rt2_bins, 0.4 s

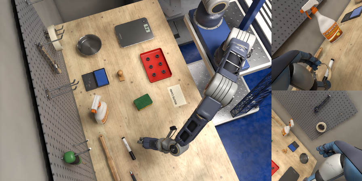R 450 -105 686, 0 0 -100, 100 0 0, 81, tips 13 -10 103, 18 89 104, 3 90 105, -11 90 102. L 744 387 128, 13 -19 -97, -89 40 -20, 37, tips 13 -15 105, 20 -65 105, 5 -63 105, -8 -34 54. Camera 850 623 1503, -10 -35 -93, -95 32 -2

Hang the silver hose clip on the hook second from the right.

0 128 128 128 128 128 128 0 128 128 128 128 128 128 128 128 128 128 128 128 131 114 168 96 115 161 146 128 128 128 128 128 128 128 128 128 128 128 128
